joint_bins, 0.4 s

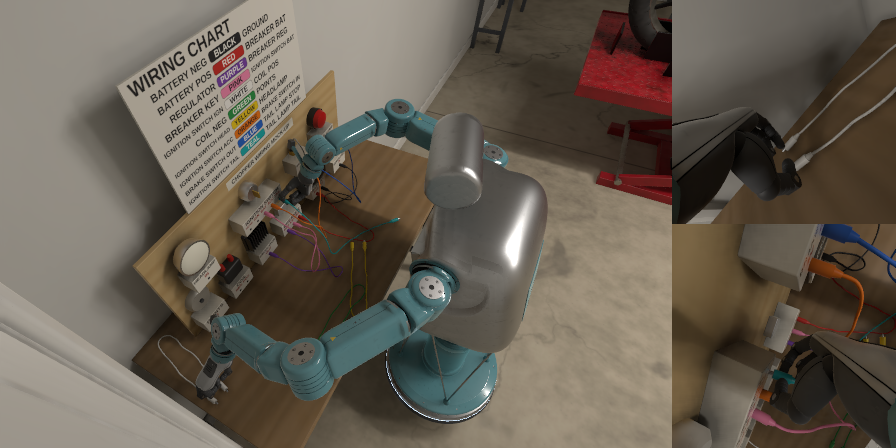R joints 110 12 -91 79 -91 62 1, 613 83 1025, 43 82 -38, -3 -40 -91, 0, tips 18 35 105, 22 57 108, 6 45 63. L joints 111 65 -124 78 -119 74 -76, 514 593 835, -5 0 -100, -14 -99 0, 10, tips 18 -29 106, 18 -65 108, 6 -44 74. Torso joints 233. Base. Camera 15 678 1927, 35 -52 -78, -87 -49 -6

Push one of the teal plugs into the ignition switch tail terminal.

127 126 129 120 130 128 122 0 128 131 126 129 124 125 128 128 128 128 127 128 127 128 128 128 27 128 128 128 128 128 128 128 128 128 128 128 128 128
